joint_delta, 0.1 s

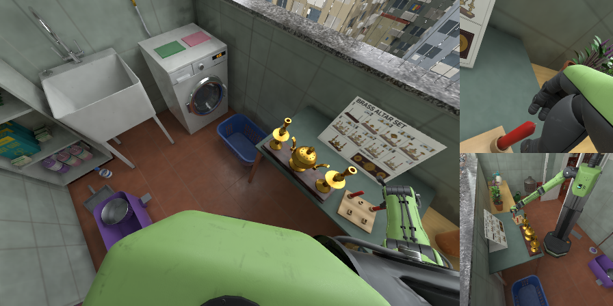R joints 8 44 49 -53 72, 364 -679 158, -10 -14 -98, 20 -97 12, 35, tips 15 22 124, 24 71 125, 6 72 125, -10 40 66. Torso joints 852. Base. Camera 114 11 888, 47 9 -88, 18 -98 0

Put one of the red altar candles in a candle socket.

R492496485550478499t500500499i499500500m500500501r500500501
